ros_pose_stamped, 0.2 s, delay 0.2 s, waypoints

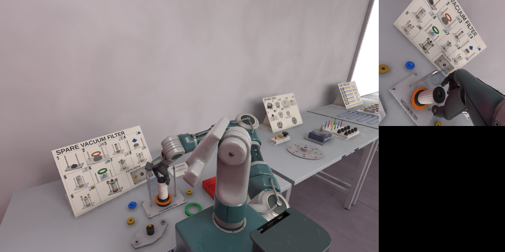R 464 8 132, 3 -15 -99, 96 26 -1, 35, tips 15 12 124, 15 81 125, 6 44 72, -10 41 63, -21 40 56. Base. Camera -204 253 657, 80 -47 -37, -51 -86 -2
pose: {position: {x: 0.4637, y: 0.0084, z: 0.1322}, orientation: {x: 0.605, y: 0.793, z: -0.050, w: 0.059}}
gripper: {position: 0.0351}
thumb: {thumb_x: 0.0150, thumb_y: 0.0121, thumb_z: 0.1243}
index: {index_x: 0.0149, index_y: 0.0808, index_z: 0.1253}
middle: {middle_x: 0.0062, middle_y: 0.0437, middle_z: 0.0721}
ring: {ring_x: -0.0100, ring_y: 0.0409, ring_z: 0.0629}
little: {little_x: -0.0214, little_y: 0.0397, little_z: 0.0564}
base: {forward: 0.0000, left: 0.0000, turn_left: 0.000}

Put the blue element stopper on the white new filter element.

pose: {position: {x: 0.4632, y: 0.0159, z: 0.1555}, orientation: {x: 0.606, y: 0.791, z: -0.053, w: 0.061}}
gripper: {position: 0.0357}
thumb: {thumb_x: 0.0152, thumb_y: 0.0120, thumb_z: 0.1243}
index: {index_x: 0.0148, index_y: 0.0802, index_z: 0.1254}
middle: {middle_x: 0.0062, middle_y: 0.0436, middle_z: 0.0738}
ring: {ring_x: -0.0100, ring_y: 0.0411, ring_z: 0.0652}
little: {little_x: -0.0213, little_y: 0.0394, little_z: 0.0585}
base: {forward: -0.0003, left: 0.0004, turn_left: 0.000}
